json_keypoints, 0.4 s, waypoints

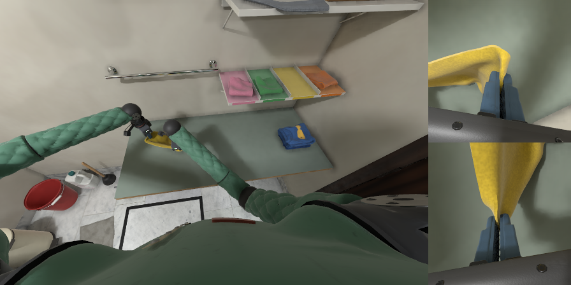R 637 124 871, 12 0 -99, 98 -13 12, 4. L 720 301 912, 7 -5 -100, 80 60 2, 3. Base. Head -9 54. Camera 135 -4 1602, 57 -9 -82, -15 -99 1
{"right": {"points": [622.1, 124.1, 989.9, 625.0, 126.0, 869.3, 648.8, 122.9, 872.3]}, "left": {"points": [712.0, 306.8, 1031.2, 729.4, 307.8, 911.9, 711.0, 293.8, 911.3]}, "base": [0.0, 0.0, 0.000], "head": [-0.151, 0.949]}

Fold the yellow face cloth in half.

{"right": {"points": [640.7, 74.1, 1035.6, 651.7, 75.1, 915.6, 673.2, 73.0, 919.5]}, "left": {"points": [706.6, 268.7, 1055.1, 732.0, 268.8, 937.3, 713.9, 259.2, 935.2]}, "base": [-0.2, 0.0, 0.000], "head": [-0.152, 0.947]}
